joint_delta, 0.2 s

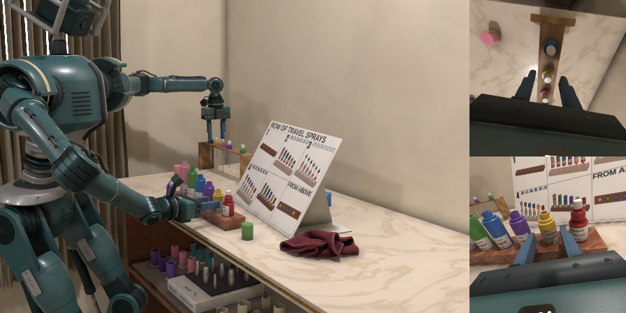R joints 61 27 -113 95 -75 -36 -41, 457 69 61, 55 83 -8, 83 -55 1, 45. L joints 105 103 -105 79 87 -88 -73, 271 675 153, 2 0 -100, 76 65 1, 44. Torso joints 410. Base. Camera 956 -1338 497, -28 94 -20, 96 29 0

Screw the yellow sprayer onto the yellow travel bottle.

R501474510471508511503500 L486498472500512541502500 B500500500
